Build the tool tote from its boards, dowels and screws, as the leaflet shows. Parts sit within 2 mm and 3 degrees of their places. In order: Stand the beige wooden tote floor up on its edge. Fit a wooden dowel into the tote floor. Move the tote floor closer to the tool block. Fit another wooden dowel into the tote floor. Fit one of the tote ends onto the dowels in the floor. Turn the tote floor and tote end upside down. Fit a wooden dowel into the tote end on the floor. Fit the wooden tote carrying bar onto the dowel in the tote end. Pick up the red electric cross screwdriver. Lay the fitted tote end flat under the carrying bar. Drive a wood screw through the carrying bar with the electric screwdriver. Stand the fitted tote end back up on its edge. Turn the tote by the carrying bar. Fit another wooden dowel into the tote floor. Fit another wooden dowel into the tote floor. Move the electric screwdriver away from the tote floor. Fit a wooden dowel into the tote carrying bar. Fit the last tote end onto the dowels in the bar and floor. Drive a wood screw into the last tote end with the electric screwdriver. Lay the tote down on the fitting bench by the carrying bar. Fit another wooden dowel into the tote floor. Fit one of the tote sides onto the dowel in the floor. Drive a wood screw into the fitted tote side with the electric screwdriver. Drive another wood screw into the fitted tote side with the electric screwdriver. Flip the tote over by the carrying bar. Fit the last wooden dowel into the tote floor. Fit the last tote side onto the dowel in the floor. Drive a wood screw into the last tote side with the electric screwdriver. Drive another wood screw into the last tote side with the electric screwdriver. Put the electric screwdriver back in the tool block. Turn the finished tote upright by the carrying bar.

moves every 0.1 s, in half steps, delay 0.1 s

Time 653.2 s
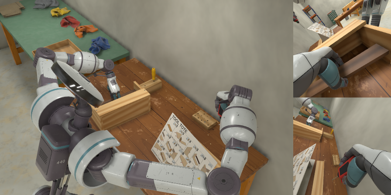C541 R596765531501600504491496600032t500531649i531578653m509589655e569732397 L440851650500600500447500585048t522474653i530406655m505405654e343746626

Lt502475493i500519496m501511497
Lt504458485i500530492m501517495
Lt505454482i499533490m500518495
Lt505453482i499533490m500519495
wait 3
L502494497503500502500
L504488495506500505500
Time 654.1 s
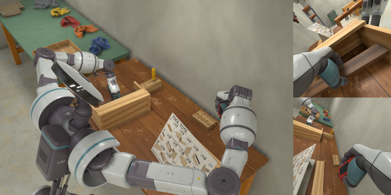C541 R596765531501600504491496600032t500531649i531578653m509589655e569732397 L440851650500600500447500585043t522472653i529408654m505408654e343746626

L506482492511500506500
L507478490512500507500
L507474488514498508500
L507474488513498510500
L507470488514500511500
